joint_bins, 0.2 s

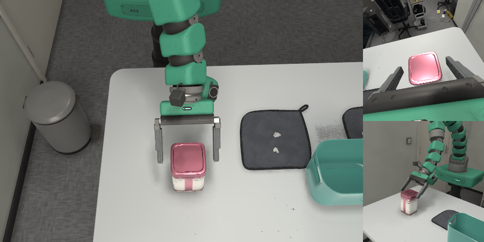R joints -13 10 14 32 21 -12 141, 676 61 117, 79 0 -62, 1 -100 0, 110. Torso joints 416. Camera 974 48 777, -51 0 -86, 3 100 -1

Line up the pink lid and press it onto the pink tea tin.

129 127 127 128 131 129 127 255 128
